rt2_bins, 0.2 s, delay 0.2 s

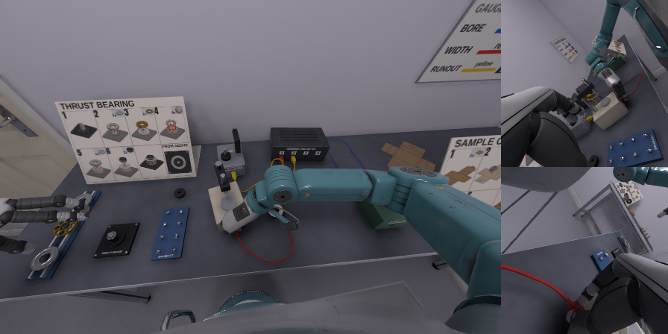R 331 0 42, 17 7 -98, -24 97 3, 2, tips 18 36 124, 16 60 125, 7 45 63. L 309 338 219, 12 -32 -94, -32 88 -34, 96, tips 15 12 123, 21 -106 124, 4 -106 125. Base. Camera 134 -12 539, 65 -10 -75, -16 -99 0

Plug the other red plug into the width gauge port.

0 124 127 128 128 128 128 255 128 128 128 128 128 128 128 128 128 128 128 128 128 128 128 0 128 128 128 128 128 128 128 128 128 128 128 128
